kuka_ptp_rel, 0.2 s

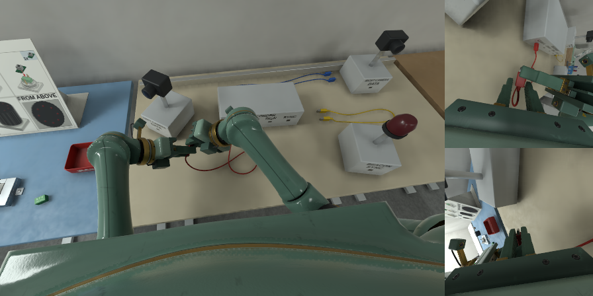R joints 15 4 -34 109 56 -89 80, 409 51 102, 29 65 -70, -14 -70 -70, 11. L joints 1 -4 -3 118 78 -112 45, 383 63 97, 24 -72 -65, -16 -69 71, 26. Torso joints 377. Base. Camera 117 -8 595, 47 -6 -88, -12 -99 0

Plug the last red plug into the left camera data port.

R: GRIP(0.0)
L: PTP_REL {A1 0.02, A2 0.00, A3 -0.01, A4 -0.06, A5 -0.03, A6 0.02, A7 -0.05}
L: GRIP(0.0)
